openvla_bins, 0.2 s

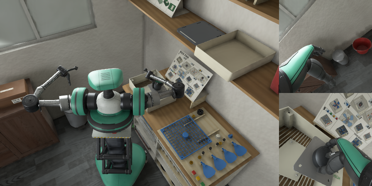R 168 -69 1862, 0 66 75, 89 -35 31, 71, tips 16 5 125, 23 90 126, 6 91 125, -10 43 56, -22 42 51. L -608 -113 1686, 0 67 75, 42 68 -61, 96, tips 15 12 123, 21 -106 124, 4 -106 125, -13 -107 122, -28 -104 102. Base. Camera 2271, -1 -67 -74

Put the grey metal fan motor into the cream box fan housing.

104 113 157 128 128 128 149 128 128 128 128 128 128 128 128 128 128 128 128 128 128 128 128 128 128 128 128 128 255 128 128 128 128 128 128 128 128 128 128 128 128 128 128 128 128 128 128
